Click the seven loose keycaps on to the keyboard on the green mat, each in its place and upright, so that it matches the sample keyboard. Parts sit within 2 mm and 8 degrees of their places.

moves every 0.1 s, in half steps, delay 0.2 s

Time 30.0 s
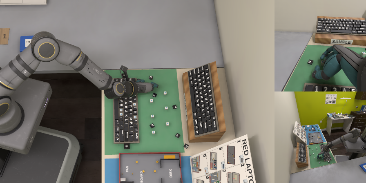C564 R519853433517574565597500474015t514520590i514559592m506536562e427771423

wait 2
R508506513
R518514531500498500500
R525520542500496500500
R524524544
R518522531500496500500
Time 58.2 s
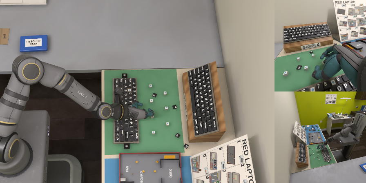C564 R519846401545565561581500441015t514520590i514559592m506537562e417768399

R573522518501556498500
R561528515500548500500
R545532512500536500500
R530534507500526500500
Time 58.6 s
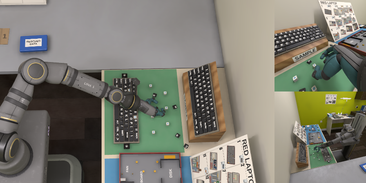C564 R533847403565563544556501417015t514520590i514559592m506537562e417784404

R516526503
hold
hold
hold
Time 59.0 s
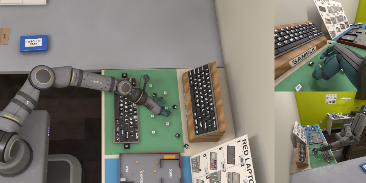C564 R539852404571563532541501409015t514520590i514559592m506537562e421797404

hold
R519506502500504500500
R537512506498506499500
R550520510498508499500
